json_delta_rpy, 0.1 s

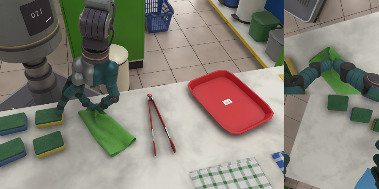R 522 -663 276, 0 0 -100, 34 94 0, 202, tips 0 -119 232, 37 116 235, 0 116 235, -37 116 235. L 606 -190 45, -11 -6 -99, 86 49 -12, 0, tips 0 17 232, 37 -124 232, 0 -10 235, -37 -124 232. Camera 1102 -657 797, -37 58 -72, 85 53 0

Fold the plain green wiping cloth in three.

{"left": {"position": {"x": 1.2, "y": 0.1, "z": 1.8}, "rotation": {"roll": 0.0, "pitch": -0.3, "yaw": 2.8}}}
